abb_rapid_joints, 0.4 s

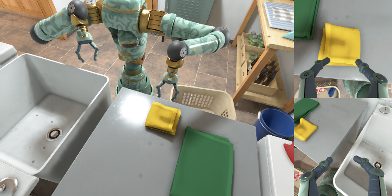R joints 87 32 -54 134 67 -97 147, 361 -7 1031, 55 39 -74, 57 -82 -1, 34, tips 0 -23 96, 0 22 97. L joints -44 87 60 131 76 -77 132, 360 308 943, 47 2 -88, 4 -100 0, 42, tips 0 26 97, 0 -26 97. Torso joints 298. Camera 744 366 1405, -59 -21 -78, -35 94 2
T_ROB_R: MoveAbsJ [86.9,32.0,-53.9,134.4,67.3,-97.1,146.6], vmax, fine, tool0;
T_ROB_R: g_MoveTo 34.0;
T_ROB_R: Set_thumb [0.0,-22.6,96.3];
T_ROB_R: Set_index [0.0,22.3,96.7];
T_ROB_L: MoveAbsJ [-44.1,87.3,60.0,131.1,75.9,-76.8,132.5], vmax, fine, tool0;
T_ROB_L: g_MoveTo 41.8;
T_ROB_L: Set_thumb [0.0,26.3,96.6];
T_ROB_L: Set_index [0.0,-26.4,97.0];
Set_torso [298.4];

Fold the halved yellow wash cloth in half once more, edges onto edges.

T_ROB_R: g_MoveTo 34.3;
T_ROB_R: Set_index [0.0,22.8,96.9];
T_ROB_L: MoveAbsJ [-46.5,83.4,55.7,124.6,75.4,-68.6,124.3], vmax, fine, tool0;
T_ROB_L: g_MoveTo 23.7;
T_ROB_L: Set_thumb [0.0,16.4,95.2];
T_ROB_L: Set_index [0.0,-14.4,95.0];
